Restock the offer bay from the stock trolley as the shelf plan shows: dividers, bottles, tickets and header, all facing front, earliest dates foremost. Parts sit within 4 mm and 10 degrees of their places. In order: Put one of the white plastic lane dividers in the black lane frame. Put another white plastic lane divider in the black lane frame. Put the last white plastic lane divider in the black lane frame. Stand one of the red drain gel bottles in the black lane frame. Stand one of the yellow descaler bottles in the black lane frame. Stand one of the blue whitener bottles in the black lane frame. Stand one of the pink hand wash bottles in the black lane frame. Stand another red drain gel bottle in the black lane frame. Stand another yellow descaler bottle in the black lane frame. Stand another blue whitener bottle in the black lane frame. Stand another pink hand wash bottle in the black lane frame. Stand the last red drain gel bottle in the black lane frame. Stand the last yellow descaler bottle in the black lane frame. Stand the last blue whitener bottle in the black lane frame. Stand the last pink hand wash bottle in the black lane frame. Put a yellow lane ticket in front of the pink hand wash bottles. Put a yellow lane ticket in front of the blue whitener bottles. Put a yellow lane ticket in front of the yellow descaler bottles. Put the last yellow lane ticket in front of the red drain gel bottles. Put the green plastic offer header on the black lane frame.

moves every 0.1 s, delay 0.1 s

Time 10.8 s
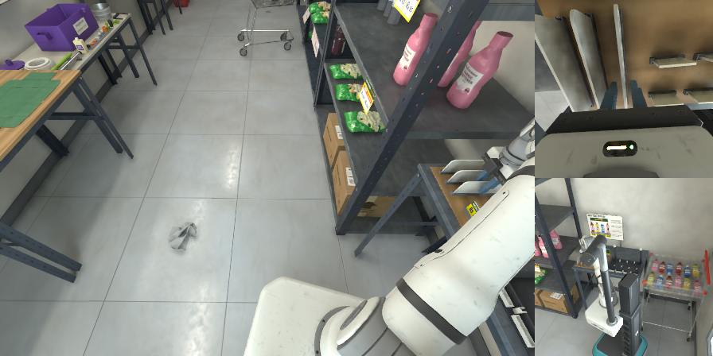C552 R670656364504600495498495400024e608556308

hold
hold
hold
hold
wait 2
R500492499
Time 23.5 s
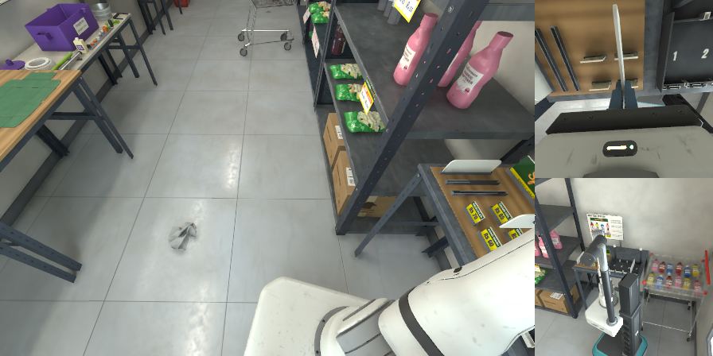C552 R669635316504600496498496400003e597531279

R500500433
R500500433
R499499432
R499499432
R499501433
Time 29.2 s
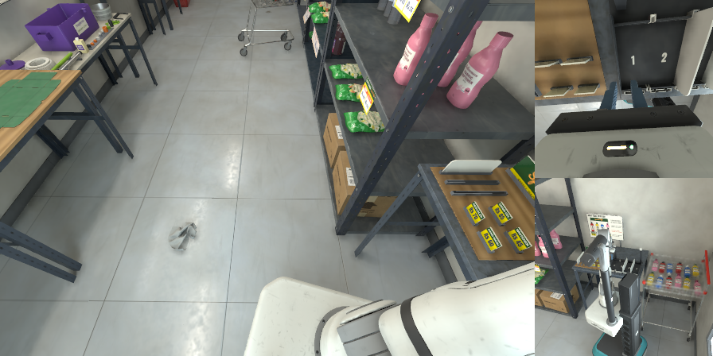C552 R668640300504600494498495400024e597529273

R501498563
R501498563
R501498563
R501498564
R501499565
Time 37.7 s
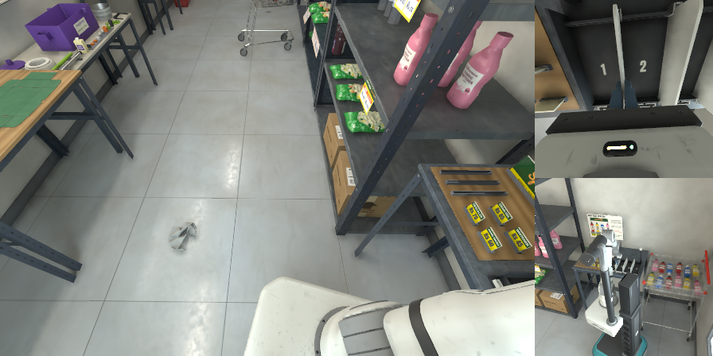C552 R668656277504600495498495400003e604532264

R500500500
hold
hold
hold
R500500500500500500514
R500500500500500500509
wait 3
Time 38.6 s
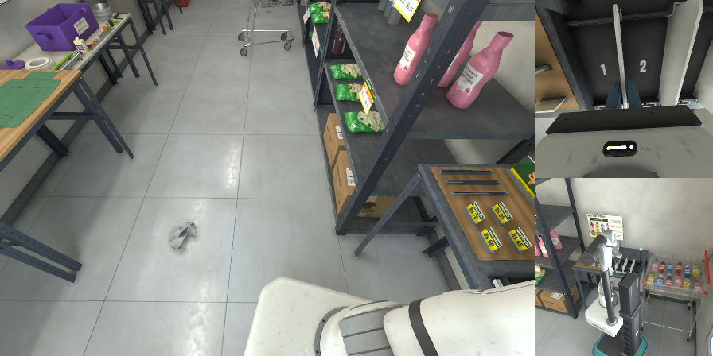C552 R668656277504600495498495400012e604532264

hold
hold
R500494500
R499486500
R498473501
R493464505
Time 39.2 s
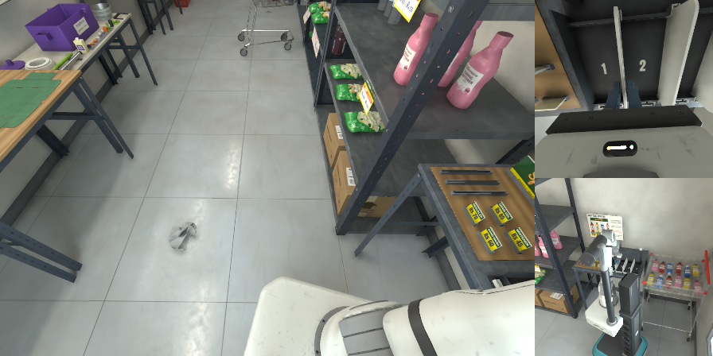C552 R667650277504600495498495400012e601530263

R480463519500496502500
R466469532500490504540
R458477541499484505540
R455482543499481506540
R453484543499479507540
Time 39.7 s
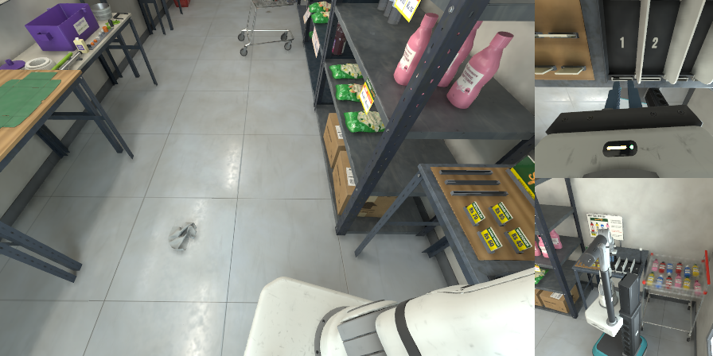C552 R653636290500600494515494401022e585522268

R452484543498478507540
R451485543498478507500
R451486542497478507500
R451486541497478507500
R452486540496478506500
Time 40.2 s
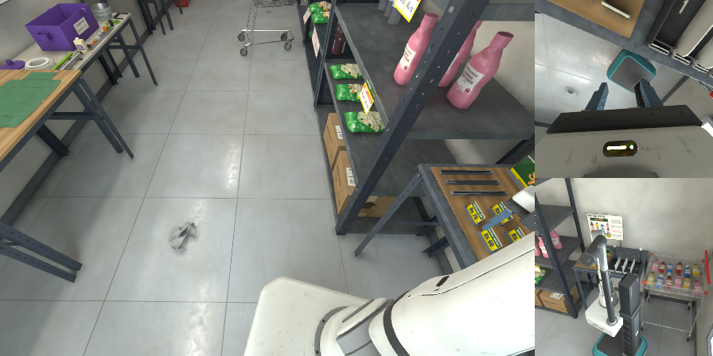C552 R627628312492599488552494415066e573518274

R452485540496478506500
R454486540496478506500
R458487537496481505500
R462488532497485504500
R469491526498490502500
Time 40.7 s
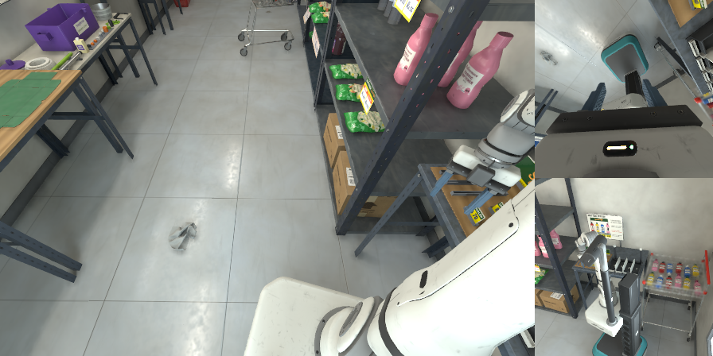C552 R603620331490597477579494439066e565518281

R476493520499495501500
R484496514499498501500
R490497509500499501500
hold
hold
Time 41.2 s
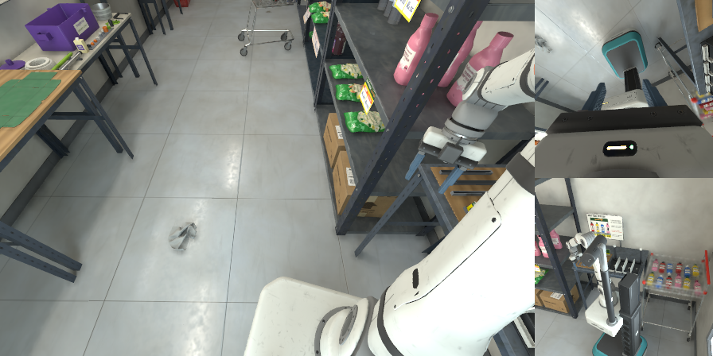C552 R594618339490596475584494446066e563518284

R500500500
hold
hold
R500504500e500504500
R500510500e500510500
R500517500e500517500
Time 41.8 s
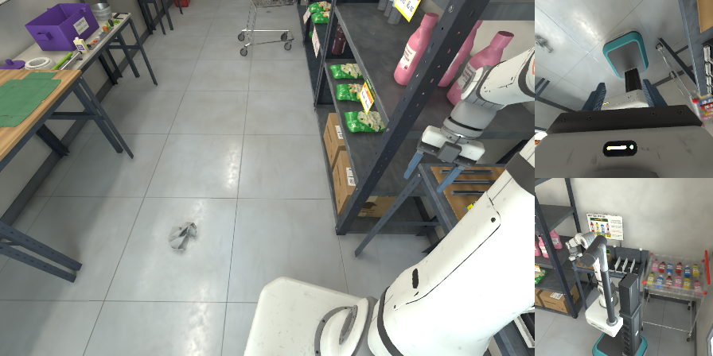C552 R594618339490596475584495445066e563518284

R500522500e501521501
R500527500e502523502
R500527500e501523502
R500523500e501522501
R500519499e500521499
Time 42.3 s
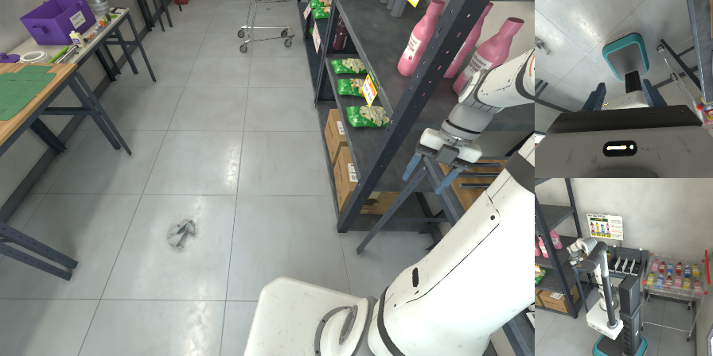C552 R594620339490596475584495445066e564519285

R500520499e500521500
R500520500e500521500
R500520500e500521500
R500521500e500521500
R500521500e500521500
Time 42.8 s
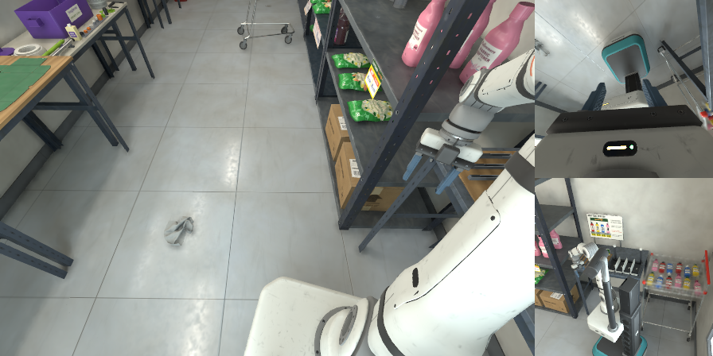C552 R594619339490596475584495445066e564519284

R500521500e500521500
R500520500e500521500
R500517500e499521499
R500511500e498518497
R500505500
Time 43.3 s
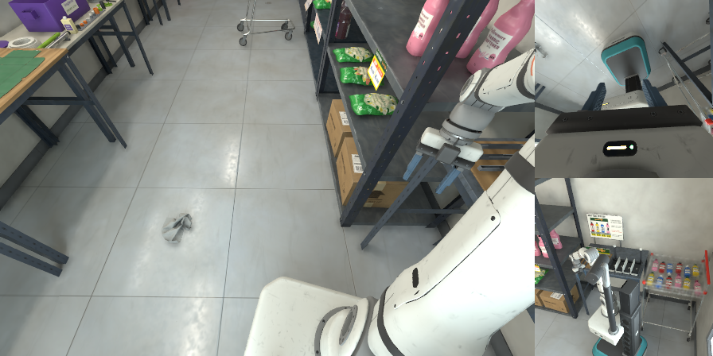C552 R594618339490596475584495445066e563518284

hold
R500500500
hold
hold
B500500499
B497500497
